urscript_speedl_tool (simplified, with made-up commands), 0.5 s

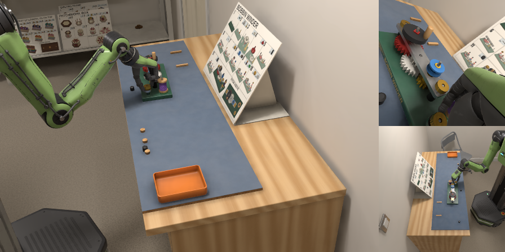R -199 718 1361, 2 100 -2, 72 0 70, 15, tips 14 26 124, 16 68 125, 6 44 74, -10 40 65. Base. Camera 780, -4 55 83, 100 6 0

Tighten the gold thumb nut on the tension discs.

speedl(in_tool([0.000, 0.000, 0.000, 0.00, 0.00, 0.00]), a=5)
rq_move(255)
set_thumb([0.003, 0.023, -0.005])
set_index([0.003, -0.031, -0.005])
set_middle([0.000, 0.000, -0.006])
set_ring([0.000, -0.001, -0.005])
set_base([0.000, 0.000, 0.000])
